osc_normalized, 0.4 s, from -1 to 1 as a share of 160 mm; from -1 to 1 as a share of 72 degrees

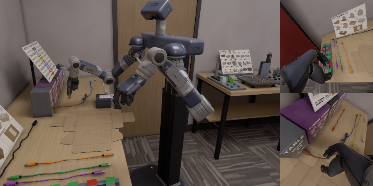R 539 -351 145, 27 29 -92, -17 -92 -34, 28, tips 15 25 124, 24 69 125, 6 68 125, -10 40 66, -21 39 59. L 423 362 324, 2 -21 -98, -100 -9 0, 29, tips 15 -25 124, 24 -69 126, 6 -69 125, -10 -40 66, -22 -39 59. Base. Camera 734 1092 667, -44 -83 -35, -89 46 2

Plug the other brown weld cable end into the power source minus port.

[-0.001, -0.012, -0.004, 0.000, 0.000, 0.000, 0.40, 0.000, 0.000, 0.000, 0.000, 0.000, 0.000, 0.000, 0.000, 0.000, 0.000, 0.000, 0.000, 0.000, 0.000, 0.000, 0.001, -0.011, 0.006, 0.000, 0.000, 0.000, 0.39, 0.000, 0.000, 0.000, 0.000, 0.000, 0.000, 0.000, 0.000, 0.000, 0.000, 0.000, 0.000, 0.000, 0.000, 0.000, -0.075, -0.434, -0.060]
